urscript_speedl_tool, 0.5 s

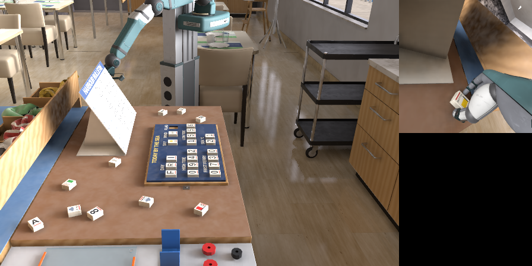R -498 720 1767, -3 100 3, -70 0 -71, 25, tips 15 19 125, 15 75 125, 7 44 74. Base. Camera 1540, 1 44 90, 100 -2 0

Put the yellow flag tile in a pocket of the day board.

speedl(in_tool([-0.001, 0.000, 0.000, 0.00, 0.00, 0.00]), a=5)
rq_move(236)
set_thumb([0.002, 0.021, -0.001])
set_index([0.000, -0.019, -0.001])
set_middle([0.000, 0.000, 0.000])
set_base([0.000, 0.000, 0.000])
